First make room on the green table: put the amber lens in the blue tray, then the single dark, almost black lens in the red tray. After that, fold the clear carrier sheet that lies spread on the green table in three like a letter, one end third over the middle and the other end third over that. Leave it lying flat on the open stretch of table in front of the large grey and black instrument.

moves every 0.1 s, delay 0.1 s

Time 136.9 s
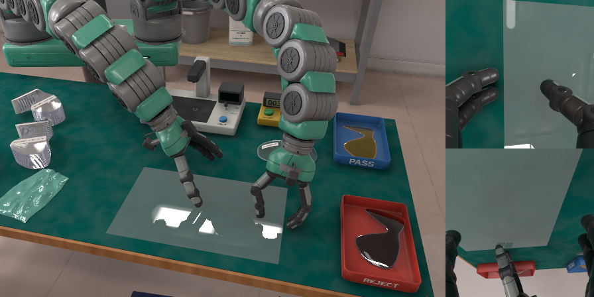C537 R490641409552585491520498598126t500425646i512574647m488574647e410570460 L526650389481594473404487525046t500532646i512470647m488467647e514564462

L482503504m500505500
L477503505m500509500
L474503505m500511500
L474503506m500510499
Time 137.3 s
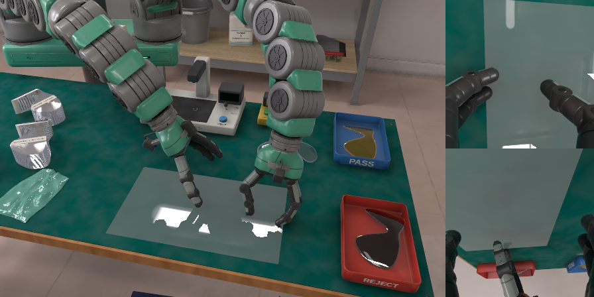C537 R490641409552585491520498598126t500425646i512574647m488574647e410570460 L520650391481594473404488525048t500532646i512470647m488463647e509559463

L473503506m500510499
L472503506m500510499
L475502504m500508500
L479502504
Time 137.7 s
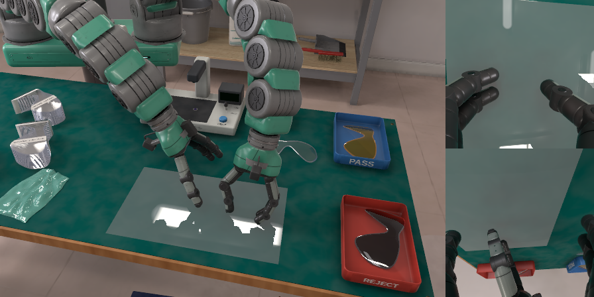C537 R490641409552585491520498598126t500425646i512574647m488574647e410570460 L509651393481594472404488525044t500532646i512470647m488471646e502553463

L483501504
L486501503m500503500
L491501501m500502500
L495501500
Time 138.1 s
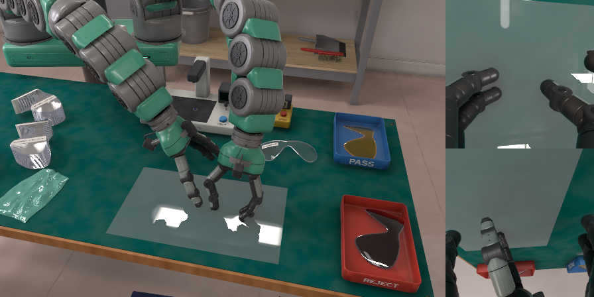C537 R490641409552585491520498598126t500425646i512574647m488574647e410570460 L502651395481594473404487525044t500532646i512470647m488472647e497550463

Lm500501500
Lm500501500
Lm500499500
hold
R499499501t500504500i500496500m500496500 L500500500t500502499i500498499m500496500
R494498502501502499500t500509500i500491500m500491500 L500495500t500508499i500492499m500489500
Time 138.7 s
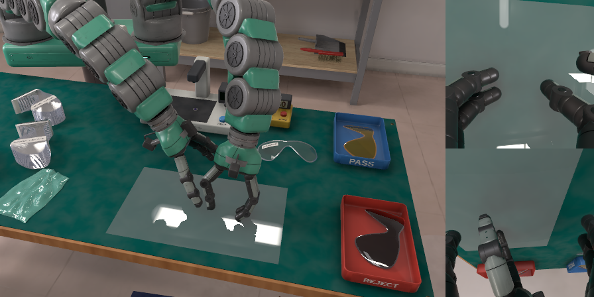C537 R490641409552585491520498598126t500425646i512574647m488574647e410570460 L501651395480594473404487525044t500532646i512470647m488472646e496550463

R487495503503504499500t500512500i500489500m500489500 L500487500500499500500t500513499i500487499m500482500
R476489503506508498500t500510500i500489500m500489500 L499479501500496500500t500517500i500483500m500480500
R467487506509512497500t500508500i500489500m500489500 L496478503502491500500t500518500i500481500m500481500
R459489508513518496500t500506500i500489500m500489500 L488485507505483501500t500518500i500481500m500483500
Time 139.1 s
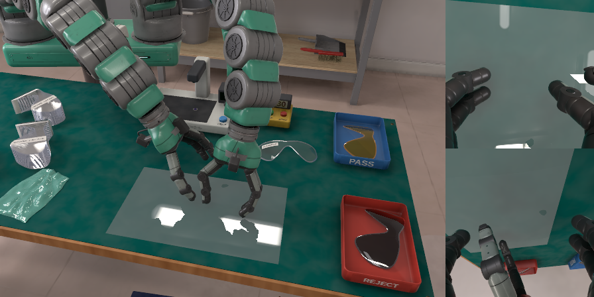C537 R485639411553584492526493596108t500437646i512562647m488562647e406562461 L501646395481594472403487523069t500543645i512458646m488456647e495546464

R461491509515522496500t500506500i500489500m500489500 L482493510506476501500t500519500i500481500m500483500
R466495508518525496500t500506500i500489500m500489500 L478498511507472501500t500520500i500482500m500485500
R472500507519526495500t500507500i500489500m500489500 L478501513508470501500t500515500i500485500m500488500
R475501505518526495500t500508500i500489500m500489500 L478503513508470501500t500507500m500491500
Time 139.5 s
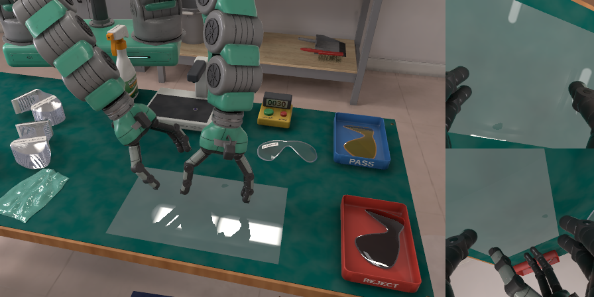C537 R469636414556582492552472580088t500444646i512549647m488549647e397548465 L494642398488596474402485491115t500567646i512434647m488435647e486539465

R477504506518525495500t500508500i500489500m500489500 L478500512507470501500t500502500i500497500
R478503505518525495500t500509500i500488500m500488500 L477500511507471501500t500501500
R477504505518526495500t500509500i500495500m500495500 L478501512508470501500
R477503505518526495500t500509499i500495499m500495499 L478503513508470501500
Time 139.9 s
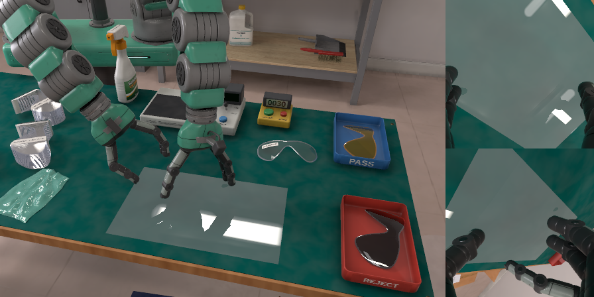C537 R458637416560579491573450546065t500454646i512536647m488536647e390544465 L485642404495598481415486449126t500575646i512426647m488426647e473536466

R477505506518525495500t500509499 L478503513508470501500
R479503504517523495500t500501499 L479502513508470501500
R481503504515520496500t500509499i500491499m500491499 L479502512508471501500
R486501502510515497500t500503500i500499500m500499500 L481502510506473502500
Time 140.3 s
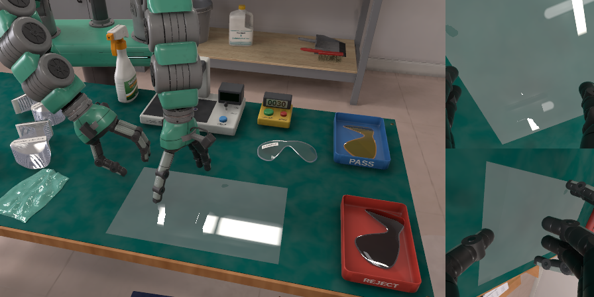C537 R449639418563577488578437503051t500463645i512531646m488531646e383542466 L476644409500600491446493416126t500576646i512426647m488426647e463536465

R492501501506509498500t500504501 L483501509505478501500
Rt500502501 L488501507504484501500
L493500504503490501500
Rt500501500 L498500501
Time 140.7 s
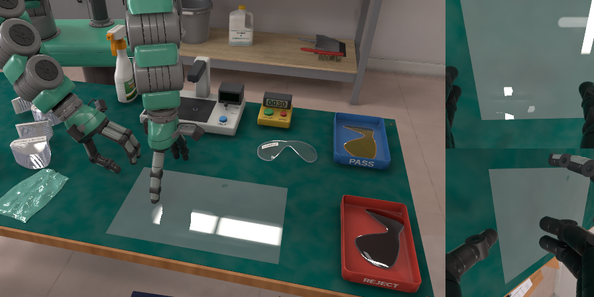C537 R445639418563576487575435485045t500467646i512530646m488530646e379541466 L469644414501600498476499403126t500576646i512426647m488426647e458536464

hold
hold
R500505500 L500506499
R501511500 L500512499
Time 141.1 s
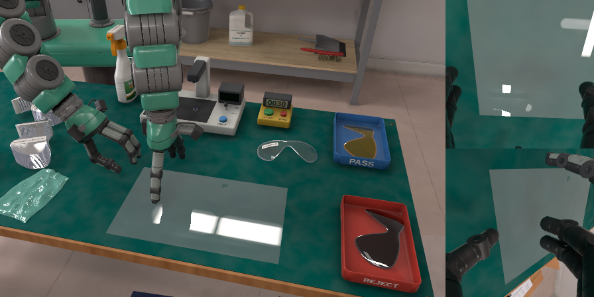C537 R445639418563576487575436485045t500468646i512530646m488530646e379541466 L468644414500600500479500402126t500576646i512426647m488426647e458536464

R501515500 L500516499
R501516500 L500517499
R501514500 L500515499
R501510501 L500511500
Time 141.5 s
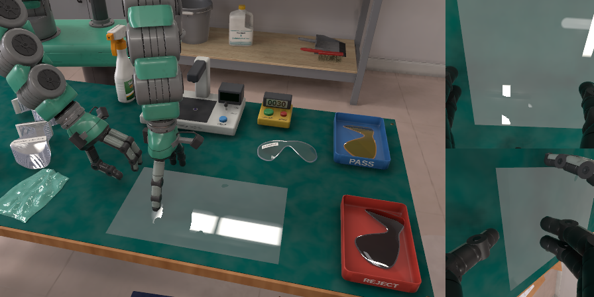C537 R445645418563576487575436485045t500468646i512530646m488530646e380545464 L468650413500600500479500402126t500576646i512426647m488426647e459541462

R500506501
R500502500
hold
L500501500
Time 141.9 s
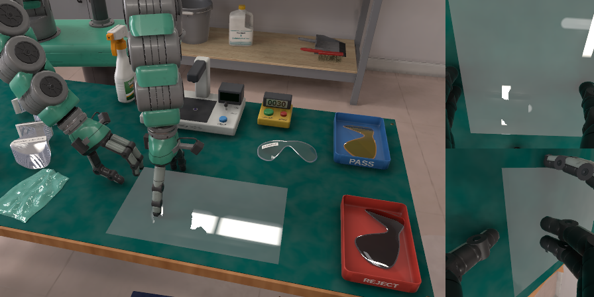C537 R445647418563576487575435485045t500468646i512530646m488530646e380547464 L468653413500600500479500402126t500576646i512426647m488426647e459543461

Lt500497500i500503500m500503500
Lt500491500i500508500m500508500
Lt500488502i500505501m500505501
Lt500481505i500514504m500515504
Lt500468504i500525504m500525504
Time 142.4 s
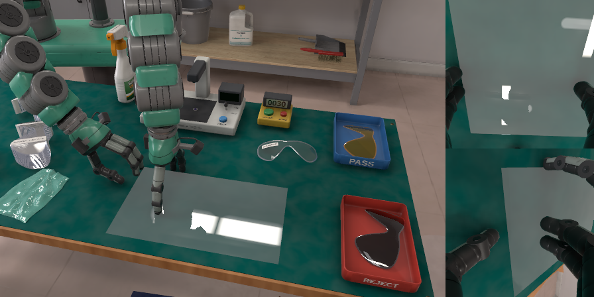C537 R445647418563576487575436485045t500468646i512530646m488530646e380547464 L468653413500600500479500402122t500569646i512430647m488430647e459543461

Lt500465503i500529504m500529504
Lt500469501i500524502m500524502
Lt500476498i500518500m500518500
Lt500486497i500511499m500512499
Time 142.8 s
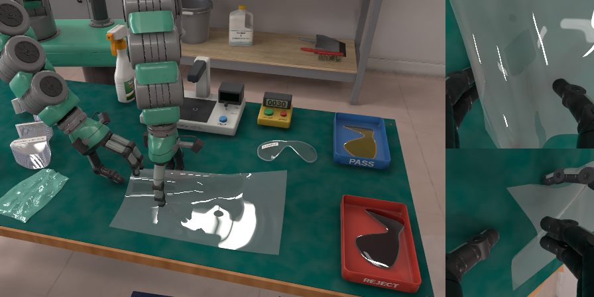C537 R445647418563576487575436485045t500468646i512530646m488530646e380547464 L468652413500600499479499402076t500544650i512451650m488451650e459542462

Lt500494497i500506498m500506498
Lt500502498i500503498m500503498
Lt500496497i500514497m500514497
Lt500497498i500512498m500512498
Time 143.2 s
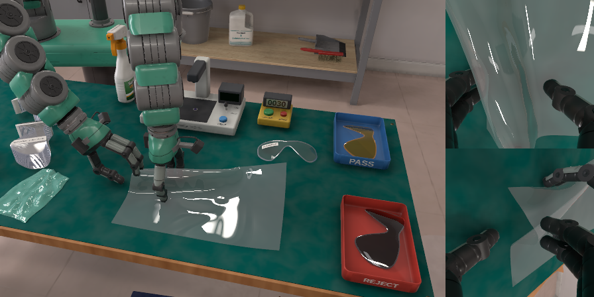C537 R445647418563576487575436485045t500468646i512530646m488530646e380547464 L469652414500600501479501402063t500535647i512455648m488455648e459542461

Lt500499498i500510498m500510498
Lt500498499i500508499m500507499
Lt500499500i500506500
Lt500500501i500505500m500504500
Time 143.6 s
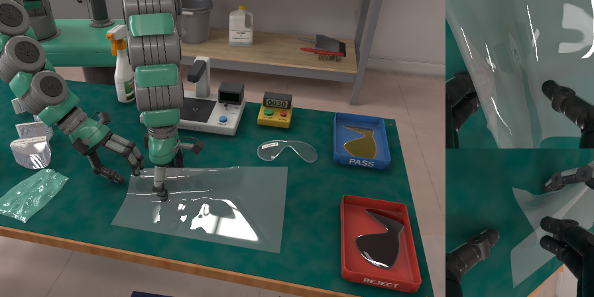C537 R445647418563576487575436485045t500468646i512530646m488530646e380547464 L469653414500600501479501402052t500533644i512463646m488464646e459543461

hold
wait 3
Lt500502500
hold
R502498500 L500501502501500503500t500507502i500499502m500495502
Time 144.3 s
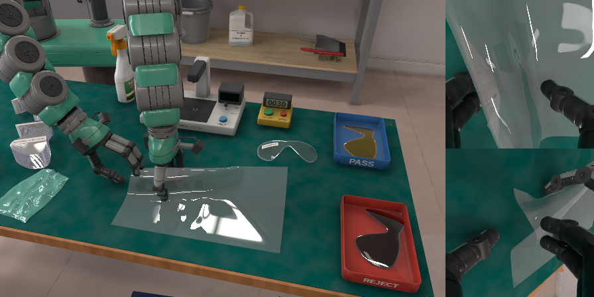C537 R445647418563576487575436485045t500468646i512530646m488530646e380547464 L469653414500600500479500402050t500532645i512462646m488467646e459542461

R505496500 L502501505503500507500t500524504i500484503m500478503
R509496499 L503501506505500510500t500539501i500466501m500464501
R513498498 L503502505505500510500t500538498m500470499
R516499497 L502504504506500510500t500536494i500477497m500479497
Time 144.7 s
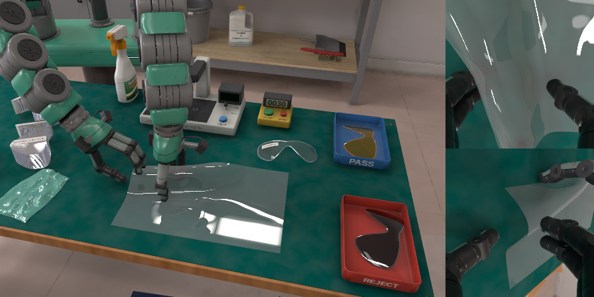C537 R447646418563576487575436485045t500468646i512530646m488530646e381546464 L469652415492600504479502402078t500544649i512449650m488448650e464542461

R517499496 L502504505506500510500t500524492m500490498
R516500496 L502503504505499511500t500515493
R514500498500501500500 L502502505504499511500t500508495
R511500499 L503500504502500508500t500502499
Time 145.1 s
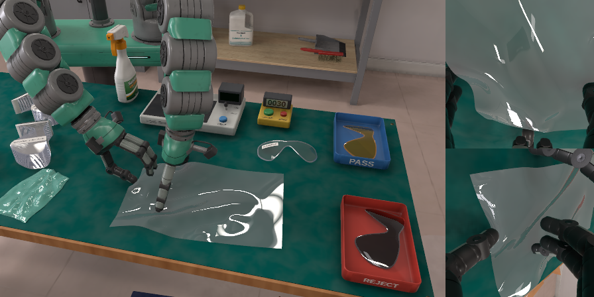C537 R454646417563577487575436485045t500468646i512530646m488530646e387548464 L470653417478597510479506402126t500581643i512427647m488426647e475546459

R509499499 L502500505t500497502
R505500499 L501500505t500493504
L501500505t500492504
R500501500 L501500505t500494503
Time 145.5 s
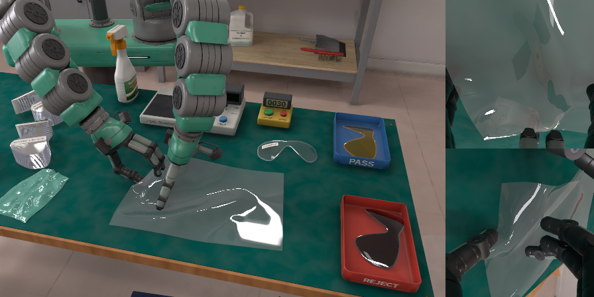C537 R458646416563577487575436484045t500468646i512530646m488530646e390549464 L470653419471595512479505402126t500581643i512426647m488426647e479547460

R500501500 L501500505500500500500t500495503
R500501500 L501500505t500495503
R500501500 L501501505500500500500t500494503
R500502500 L501501505t500494502
